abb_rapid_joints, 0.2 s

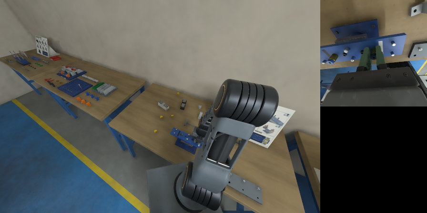R joints 32 17 142 0 21 6, 300 -148 100, 1 0 -100, -62 -78 0, 15. Torso joints 585. Base. Head -10 46. Camera 18 154 764, 68 -12 -72, -17 -98 0
MoveAbsJ [31.8,16.8,141.9,0.4,20.8,6.4], vmax, fine, tool0;
g_MoveTo 14.8;
Set_torso [584.7];
Set_base [0.0,0.0,0.0];
Set_head [-10.0,46.0];

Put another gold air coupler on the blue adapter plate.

MoveAbsJ [32.0,18.1,141.8,0.4,19.5,6.3], vmax, fine, tool0;
g_MoveTo 29.9;
Set_head [-9.9,46.0];
